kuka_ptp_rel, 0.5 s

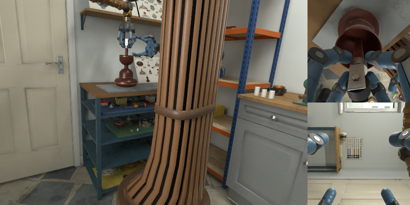R joints 103 57 -114 134 134 -55 -35, 395 -109 1189, 0 100 0, 70 0 71, 140, tips 0 -80 179, 80 0 179, 0 80 179, -80 0 179. L joints 9 98 -91 96 98 -88 163, 590 -148 1191, 0 0 -100, -24 -97 0, 38, tips 0 29 179, 29 0 179, 0 -29 179, -28 0 178. Torso joints 444. Base. Camera -639 834 1123, 66 -71 -24, -73 -69 6

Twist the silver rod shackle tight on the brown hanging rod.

R: GRIP(140.3)
L: PTP_REL {A1 -0.11, A2 -0.16, A3 -0.09, A4 -0.08, A5 -0.17, A6 0.09, A7 0.25}
L: GRIP(25.1)
L: SET_thumb({thumb_x 0.0, thumb_y -7.7, thumb_z 0.0})
L: SET_index({index_x -7.4, index_y 0.0, index_z 0.0})
L: SET_middle({middle_x 0.0, middle_y 6.5, middle_z 0.3})
L: SET_ring({ring_x 5.8, ring_y 0.0, ring_z 0.0})
